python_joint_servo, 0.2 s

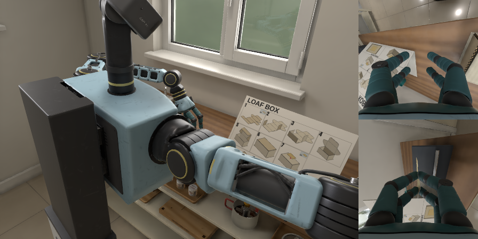R joints -4 101 -27 97 -28 6 -57, 543 -505 135, 81 12 -57, -57 -8 -82, 0, tips 19 -5 130, 19 4 130, -19 4 130, -19 -5 130. L joints 81 62 -90 117 97 -57 -40, 444 118 143, 10 -50 -86, 3 87 -50, 34, tips 18 25 131, 19 -25 131, -19 -25 132, -19 26 131. Torso joints 686. Base. Camera -256 -553 718, 59 64 -48, 74 -67 2
right.servo_j([-0.068, 1.761, -0.469, 1.693, -0.481, 0.101, -0.997])
right.gripper.move(0.000)
right.move_thumb(0.019, -0.005, 0.130)
right.move_index(0.019, 0.004, 0.130)
right.move_middle(-0.019, 0.004, 0.130)
right.move_ring(-0.019, -0.005, 0.130)
left.servo_j([1.417, 1.090, -1.563, 2.047, 1.688, -1.001, -0.694])
left.gripper.move(0.034)
left.move_thumb(0.018, 0.025, 0.131)
left.move_index(0.019, -0.025, 0.131)
left.move_middle(-0.019, -0.025, 0.132)
left.move_ring(-0.019, 0.026, 0.131)
torso.move(0.686)
base.move(0.000, 0.000, 0.000)

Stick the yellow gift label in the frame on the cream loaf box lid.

right.servo_j([-0.063, 1.771, -0.477, 1.705, -0.477, 0.091, -0.995])
right.move_thumb(0.019, 0.023, 0.110)
right.move_index(0.019, -0.033, 0.097)
right.move_middle(-0.019, -0.031, 0.098)
right.move_ring(-0.019, 0.034, 0.095)
left.servo_j([1.415, 1.099, -1.562, 2.051, 1.692, -0.999, -0.701])
left.move_ring(-0.019, 0.026, 0.132)
base.move(-0.010, 0.029, -0.009)
